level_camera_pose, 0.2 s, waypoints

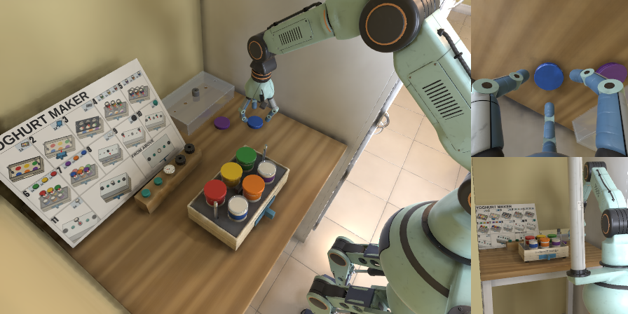R 96 661 728, 0 100 0, -90 -1 44, 70, tips 0 -43 147, 37 22 147, -37 21 147. Base. Camera 1527, 3 78 63, 100 -4 0
R524665432500600500410499544070t500500500i500500500m500500500 B500500500

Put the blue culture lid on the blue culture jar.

R524669432500600500410499544070
